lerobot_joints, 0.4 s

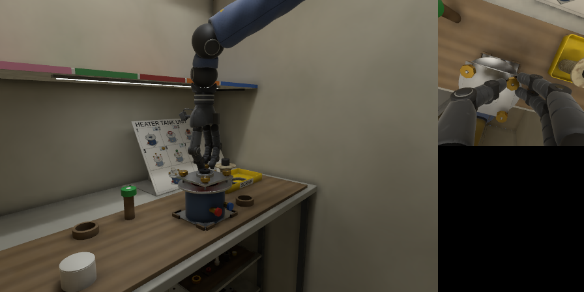R joints 117 20 -143 81 -50 31 -133, 920 -239 157, -1 0 -100, 23 -97 0, 17, tips 0 -20 177, 15 20 178, -15 19 178. Torso joints 724. Base. Camera 369 310 344, 66 -73 -17, -74 -67 1
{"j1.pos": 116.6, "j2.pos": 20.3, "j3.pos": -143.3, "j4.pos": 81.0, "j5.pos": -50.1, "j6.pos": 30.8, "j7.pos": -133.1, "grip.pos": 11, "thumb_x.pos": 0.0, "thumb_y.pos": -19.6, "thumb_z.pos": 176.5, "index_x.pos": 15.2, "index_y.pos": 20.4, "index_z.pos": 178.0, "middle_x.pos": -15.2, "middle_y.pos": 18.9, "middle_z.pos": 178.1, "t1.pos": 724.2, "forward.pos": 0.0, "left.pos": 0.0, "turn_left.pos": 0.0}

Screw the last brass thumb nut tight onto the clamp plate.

{"j1.pos": 112.6, "j2.pos": 23.7, "j3.pos": -134.0, "j4.pos": 79.2, "j5.pos": -59.4, "j6.pos": 26.6, "j7.pos": -94.9, "grip.pos": 1, "thumb_x.pos": 0.0, "thumb_y.pos": -11.3, "thumb_z.pos": 173.5, "index_x.pos": 15.2, "index_y.pos": 13.2, "index_z.pos": 176.0, "middle_x.pos": -15.2, "middle_y.pos": 13.1, "middle_z.pos": 176.1, "t1.pos": 724.3, "forward.pos": 0.0, "left.pos": 0.0, "turn_left.pos": 0.0}
